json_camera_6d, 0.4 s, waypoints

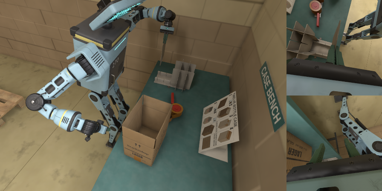R -261 217 1118, 21 20 96, -91 -32 26, 60. L 179 -448 1381, -18 95 25, -96 -23 16, 2. Base. Camera 1070, 4 -70 -72
{"right": {"position": [-0.261, 0.217, 1.118], "rotation": [-0.354, 0.928, -0.112, -0.912, -0.316, 0.262], "gripper": 0.060}, "left": {"position": [0.179, -0.448, 1.381], "rotation": [-0.204, 0.212, -0.956, -0.962, -0.226, 0.155], "gripper": 0.002}, "base": [0.000, 0.000, 0.000]}

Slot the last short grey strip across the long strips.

{"right": {"position": [-0.260, 0.217, 1.118], "rotation": [-0.356, 0.927, -0.114, -0.913, -0.319, 0.256], "gripper": 0.060}, "left": {"position": [0.247, -0.435, 1.356], "rotation": [0.200, 0.226, -0.953, -0.977, 0.125, -0.175], "gripper": 0.000}, "base": [0.000, -0.001, -0.001]}
